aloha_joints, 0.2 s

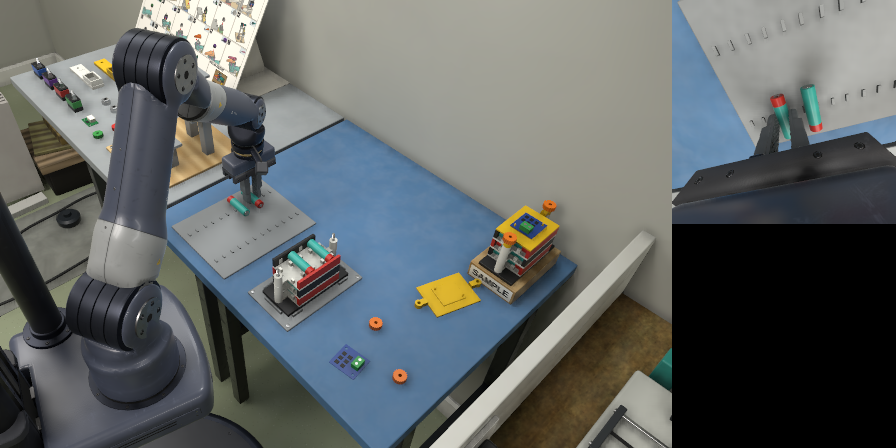R joints -42 40 86 0 54 118, 408 311 21, 0 0 -100, -97 -24 0, 17. Torso joints 520. Base. Camera 72 -612 878, 38 61 -70, 87 -49 4
[-0.728, 0.701, 1.501, 0.000, 0.940, 2.059, 0.15, 0.520, 0.000, 0.000, 0.000]

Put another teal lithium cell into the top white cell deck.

[-0.716, 0.674, 1.517, 0.000, 0.951, 2.048, 0.00, 0.520, 0.000, 0.000, 0.000]
